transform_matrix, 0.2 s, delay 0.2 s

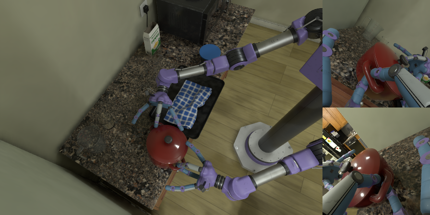R 882 -336 1031, 65 72 -23, -1 -29 -96, 14, tips 0 1 172, 116 0 177, -2 35 182, -136 0 166. L 892 -105 1029, 55 -82 -15, 0 -17 98, 4, tips 0 -5 169, 115 0 177, -1 -29 180, -118 2 176. Camera 1019 75 2029, -19 -43 -88, -86 51 -6
right matrix: 0.758 -0.013 0.652 0.882 -0.628 -0.287 0.724 -0.336 0.178 -0.958 -0.226 1.031; gripper: 0.014; thumb: 0.000 0.001 0.172; index: 0.116 0.000 0.177; middle: -0.002 0.035 0.182; ring: -0.136 0.000 0.166
left matrix: 0.832 0.000 0.555 0.892 0.546 -0.174 -0.819 -0.105 0.096 0.985 -0.145 1.029; gripper: 0.004; thumb: 0.000 -0.005 0.169; index: 0.115 0.000 0.177; middle: -0.001 -0.029 0.180; ring: -0.118 0.002 0.176

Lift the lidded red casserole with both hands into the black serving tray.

right matrix: 0.756 -0.012 0.654 0.882 -0.628 -0.291 0.722 -0.336 0.181 -0.957 -0.227 1.035; gripper: 0.000; thumb: 0.000 0.008 0.167; index: 0.115 0.000 0.177; middle: -0.001 -0.009 0.156; ring: -0.130 0.000 0.170
left matrix: 0.831 -0.004 0.557 0.891 0.548 -0.172 -0.819 -0.105 0.100 0.985 -0.141 1.033; gripper: 0.000; thumb: 0.003 -0.008 0.166; index: 0.116 0.000 0.177; middle: -0.006 0.008 0.157; ring: -0.116 0.000 0.177
